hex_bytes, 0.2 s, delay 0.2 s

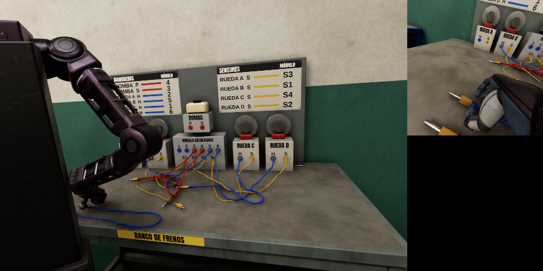R -456 412 773, -44 89 14, 30 0 95, 13, tips 15 22 90, 15 58 92, 5 37 62, -8 34 55, -18 33 50. Base. Camera 423, -2 22 97, 100 7 0

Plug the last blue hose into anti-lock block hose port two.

7EA805829800800800D75800800800800800800800800800800800800800800800800800800
